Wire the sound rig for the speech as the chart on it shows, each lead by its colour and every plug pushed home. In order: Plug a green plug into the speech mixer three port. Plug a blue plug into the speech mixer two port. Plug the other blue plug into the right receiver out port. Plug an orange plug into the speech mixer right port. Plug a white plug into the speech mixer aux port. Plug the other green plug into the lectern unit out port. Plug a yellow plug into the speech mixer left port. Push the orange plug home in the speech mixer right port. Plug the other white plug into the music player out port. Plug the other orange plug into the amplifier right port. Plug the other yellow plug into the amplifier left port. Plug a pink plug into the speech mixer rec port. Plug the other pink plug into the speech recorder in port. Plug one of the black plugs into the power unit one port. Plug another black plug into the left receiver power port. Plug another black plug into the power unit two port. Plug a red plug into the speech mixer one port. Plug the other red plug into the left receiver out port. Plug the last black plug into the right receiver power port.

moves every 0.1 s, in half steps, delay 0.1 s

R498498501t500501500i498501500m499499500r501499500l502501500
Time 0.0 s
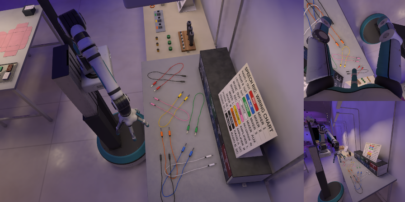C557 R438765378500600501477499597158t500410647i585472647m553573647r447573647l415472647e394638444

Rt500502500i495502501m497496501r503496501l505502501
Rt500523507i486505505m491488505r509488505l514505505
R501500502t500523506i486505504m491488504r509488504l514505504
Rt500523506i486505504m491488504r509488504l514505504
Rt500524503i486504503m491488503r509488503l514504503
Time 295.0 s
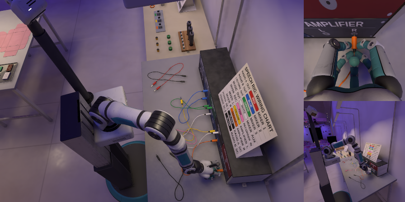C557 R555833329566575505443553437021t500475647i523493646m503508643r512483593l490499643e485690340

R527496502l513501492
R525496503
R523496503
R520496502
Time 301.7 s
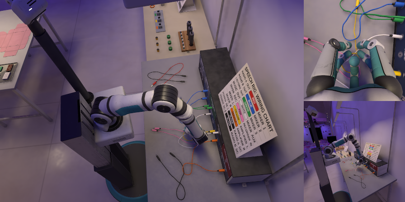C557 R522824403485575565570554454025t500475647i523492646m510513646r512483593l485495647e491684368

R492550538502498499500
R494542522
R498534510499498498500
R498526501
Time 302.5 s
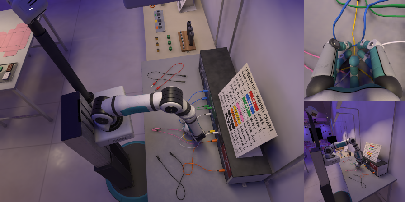C557 R521840412484575565572554455025t500475647i523492646m511511646r512483593l487493646e497698373

R498506501m496507502l494505502
R496506502500498500500m494509503l491508503
Rm495510503
Rm496511503l490507503
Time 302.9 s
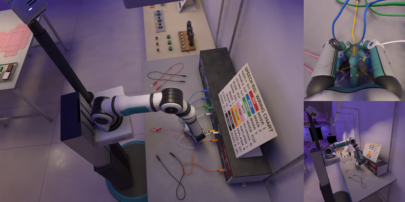C557 R521840412484574565572554456024t500475647i523492646m510510645r512483593l487492646e497699373

Rm490499499l503510499
R496508500m488493493l510509493
hold
Rm494498496l504504496
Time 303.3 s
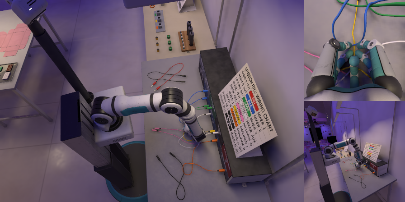C557 R521841412484574565572554456019t500475647i523492646m504505642r512483593l493497642e497699374

Rm499502500l499501501
Rm500502501l498500501
Rm500503501l497500502
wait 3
R497498499
R498494501
R497494499
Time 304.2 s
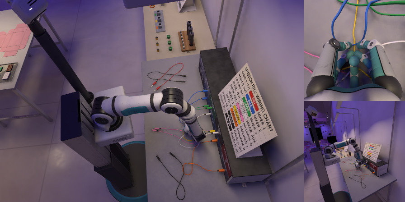C557 R521841412484575565572554456019t500475647i523492646m504506642r512483593l493497642e497699374

R497494499m498500499l501502499
R497492499
R497490499
R499486498
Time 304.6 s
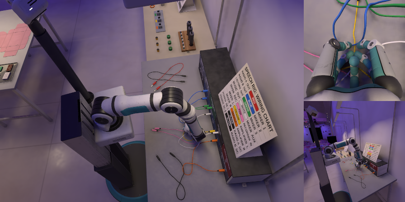C557 R521840412484575565572554456020t500475647i523492646m503507642r512483593l492498643e496697374

R499484498
R497488499
hold
hold
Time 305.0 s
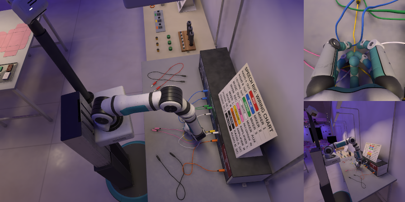C557 R521837412484575565572554456020t500475647i523493646m503507642r512483593l492498642e496695374

hold
R491496495500504500500
R483490490500508500500
R468480481500516500500
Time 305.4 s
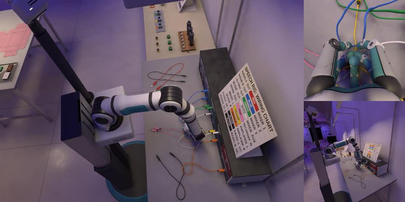C557 R519836411485575565570554454020t500475647i523492646m503507642r512483593l492498642e495694373

R455476471500522500500
R445478462500526500500
R444482459500528500500
R442486459500528500500
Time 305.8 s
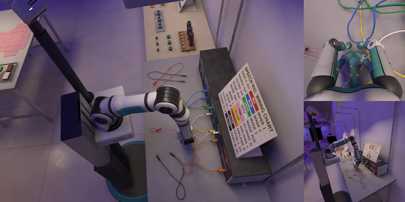C557 R509832404498575567560554441020t500475647i523492646m503507642r512483593l492498642e491686365

R440492460500528500500
R438496461500528500500
R434498462500528500500
R431502466500528500500
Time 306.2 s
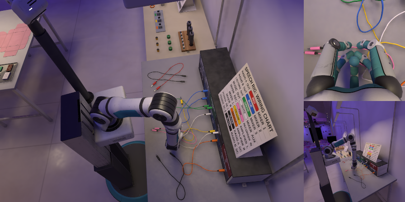C557 R498831396511575566548554431020t500475647i523492646m503507642r512483593l492498642e488683357

R430504468500528500500
R435504473500526500500
R443502478500524500500
R457502485500518500500
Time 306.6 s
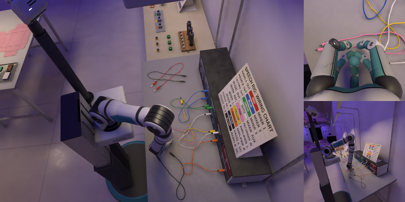C557 R482832389526574562531554422020t500475647i523493646m503507642r512483593l492498642e483686341

R473500492498510501500
R488500496498504501500
hold
hold
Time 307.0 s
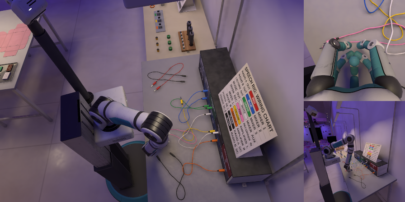C557 R479832388529575560527554420020t500475647i523492646m503507642r512483593l492498642e482687337

hold
Rm507506505l493497504
hold
hold
hold
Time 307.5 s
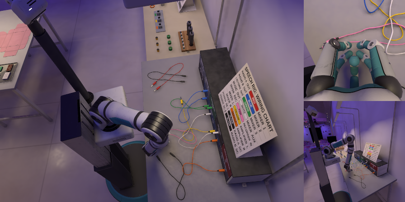C557 R479832388529575560527554420025t500475647i523492646m509512646r512483593l486496646e482687337

hold
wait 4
R516492508500492500500
R536486519500482500500
R556480531500472500500
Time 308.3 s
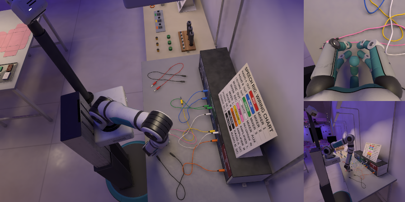C557 R482831389526575561530553421025t500475647i523492646m509513647r512483593l485496646e483684343

R571476540502464499500
R584476545500460500500
R591482546500458500500
R590494545502458499500
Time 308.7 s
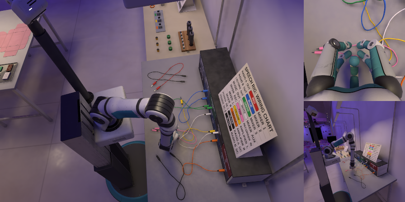C557 R498827398508575566551553432025t500475647i523492646m510513647r512483593l485496646e487679360

R585508542500458500500
R573518541500464500500
R560526540502472499500
R542532532502486499500
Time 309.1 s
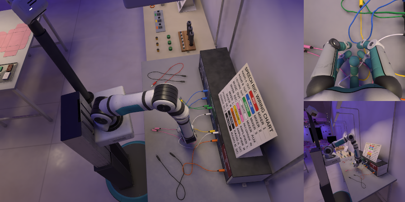C557 R516829408489575565568554450025t500475647i523492646m510513647r512483593l485496646e493688371

R526534522500496500500
R513534510
R503532501
R497526499
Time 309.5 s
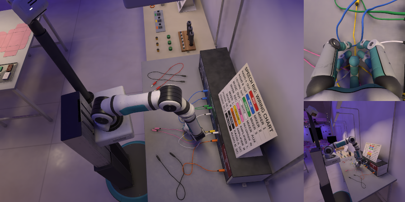C557 R521837412485575565570554454025t500475647i523492646m510513647r512483593l485496646e496696373

R499516498
R498510501
R498508501m499504501l497502501
Rm498507502l494504502
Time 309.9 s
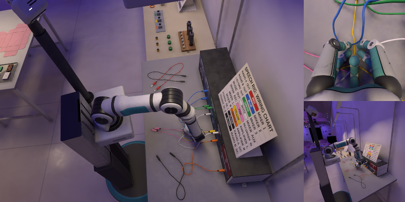C557 R521840412486574565570554453024t500475647i523492646m511510645r512483593l487493645e497698373

R496506502m496511503l491506503
Rm497512504l491507503
Rm497513504l490507503
Rm490499499l504509499
Rm490500499l503509499
hold
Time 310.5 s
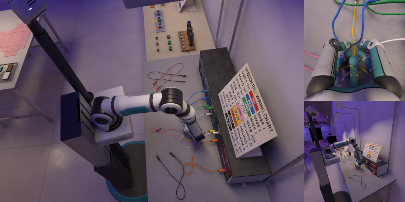C557 R521840412486574565570554454021t500475647i523492646m507507645r512483593l491496644e497698373

Rm495505502l497505502
Rm499508504l494503504
Rl493503504
Rm500510505l491502505
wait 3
R487506499
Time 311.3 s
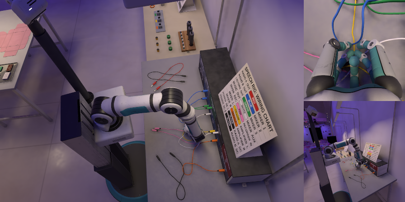C557 R521840412486574565570554454019t500475647i523492646m504505645r512483593l493497645e497698373

R475504497
R457504496500502500500
R445506493500504500500
R435506490498506501500
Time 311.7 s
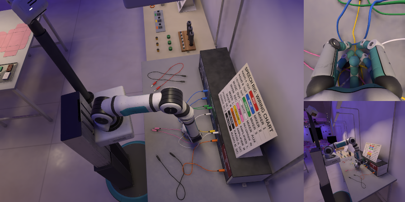C557 R515840411488574566570554453022t500475647i523492646m508507647r512483593l492498645e496696371

R432506492498510501500
R433506495499514503500
R435506499499516503500
R434506502498518501500
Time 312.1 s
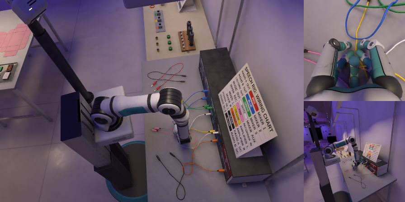C557 R504840410493574567565554447022t500475647i523492646m508508647r512483593l492498645e495693369

R431504505498520501500
R432506509501524502500
R437506511501524502500
R452506509498518501500
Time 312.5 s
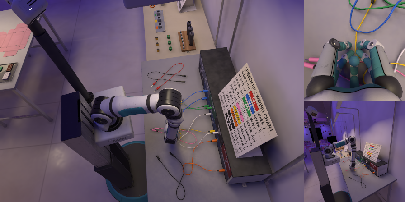C557 R490840411506574567554554436023t500475647i523492646m509508647r512483593l492499645e494693368

R466506508498512501500
R477506503499506503500
R487506501
hold
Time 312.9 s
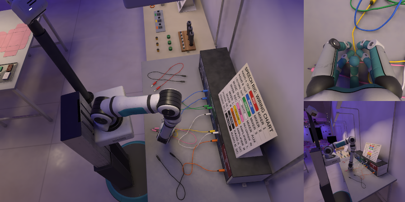C557 R486840412510574566550554432023t500475647i523492646m509508647r512483593l492498645e495693368

hold
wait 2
Rm502503500l494498500
Rm503505500
Rm503505500
